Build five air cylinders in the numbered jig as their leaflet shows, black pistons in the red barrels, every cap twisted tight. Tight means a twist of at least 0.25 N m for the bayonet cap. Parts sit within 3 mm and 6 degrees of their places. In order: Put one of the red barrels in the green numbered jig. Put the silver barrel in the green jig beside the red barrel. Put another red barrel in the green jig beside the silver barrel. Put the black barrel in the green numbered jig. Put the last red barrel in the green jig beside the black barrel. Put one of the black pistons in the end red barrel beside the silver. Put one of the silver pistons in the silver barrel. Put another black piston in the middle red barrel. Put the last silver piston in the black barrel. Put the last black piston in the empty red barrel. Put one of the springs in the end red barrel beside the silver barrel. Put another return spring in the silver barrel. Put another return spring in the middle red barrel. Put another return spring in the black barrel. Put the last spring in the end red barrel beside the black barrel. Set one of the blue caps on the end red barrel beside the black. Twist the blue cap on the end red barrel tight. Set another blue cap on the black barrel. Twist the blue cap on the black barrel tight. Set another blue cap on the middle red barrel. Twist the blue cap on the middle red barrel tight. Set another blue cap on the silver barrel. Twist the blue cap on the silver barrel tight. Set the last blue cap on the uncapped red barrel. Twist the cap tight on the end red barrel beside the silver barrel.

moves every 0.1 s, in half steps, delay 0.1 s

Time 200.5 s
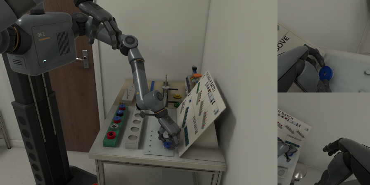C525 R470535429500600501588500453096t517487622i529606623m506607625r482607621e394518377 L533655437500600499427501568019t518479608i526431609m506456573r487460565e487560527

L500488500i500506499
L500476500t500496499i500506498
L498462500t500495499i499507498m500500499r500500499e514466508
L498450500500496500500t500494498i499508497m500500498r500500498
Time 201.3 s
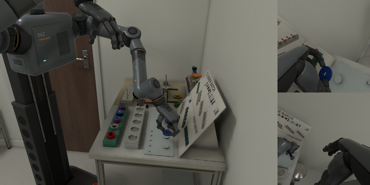C525 R470535429500600501588501453096t517487622i529606623m506607625r482607621e394518377 L530637438500600499418501557019t517479608i526431609m506456570r487459562e491550532

L420490542500466500500e503496532
L418496542502466500500t501490496i499512495m500500499e500506522
L416502545502464500500e497514517
L416502543502464500500t502488496i499513494m500500499r500500499e496516513
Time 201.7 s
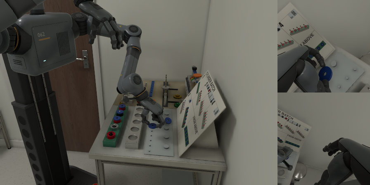C525 R470535429500600501588500453096t517487622i529606623m506607625r482607621e394518377 L515635446501600499407501537019t517479608i526431609m506456569r487459561e491549539

L414502543502466502500e495520507
L414502543502466502500e494522503
L416502545502464502500t502487496i499515494m500499499r500499499e494526499
L416504545502464500500t502486495i499515493m500499498e491532495
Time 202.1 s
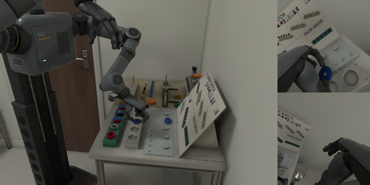C525 R470535429500600501588500453096t517487622i529606623m506607625r482607621e394518377 L494635457501600499400501508019t517479608i526431609m506456568r487459560e490553542

L414502543502466500500e488536492
L416504541502466502500t502484494i499516492r500500499e486540490
L425510537502466502500
L438518531502466500500t503483494i499517491m500500499r500500499
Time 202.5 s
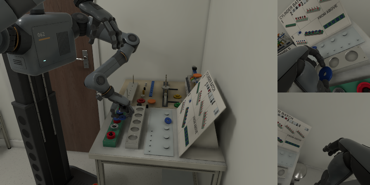C525 R470535429500600501588500453096t517487622i529606623m506607625r482607621e394518377 L477635466501600499402500482019t516479608i526431610m506455566r487458559e488560541

L459526521502464500500
L478530512502466500500t503482494i499518491
L489520504502480500500
L496506501t503481493i499519490m500500499r500499499
